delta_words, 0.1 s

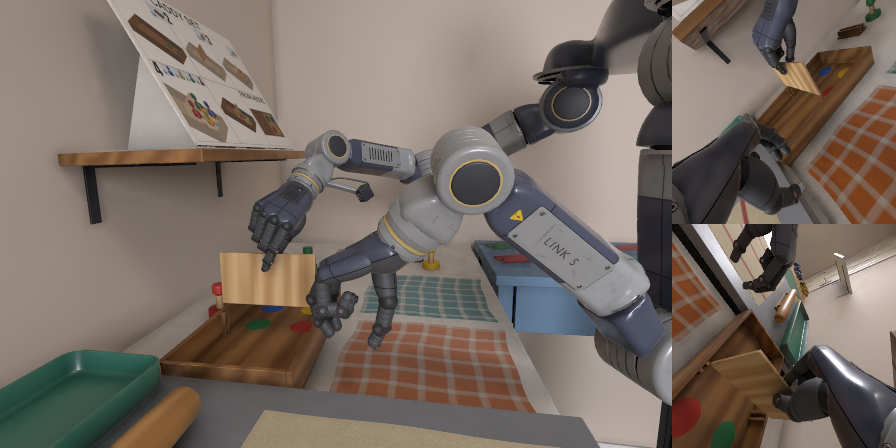R -118 171 630, -45 90 1, -20 -10 -97, 0, tips 15 39 125, 16 55 126, 6 45 62, -10 43 55, -22 42 51. L 14 209 444, -9 99 6, 86 10 -50, 41, tips 15 -19 124, 23 -75 125, 6 -75 125, -10 -40 66, -22 -39 60. Base. Camera 1114, -1 17 99, 100 3 0

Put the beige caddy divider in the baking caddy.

R right 1 down 7 tipaway 1 ccw 1 tipleft 2t501508498i501492497m500499501r500499500l500500500 L right 0 open 1t500500500i500500500m500500500r500500499l500500501 B500500500
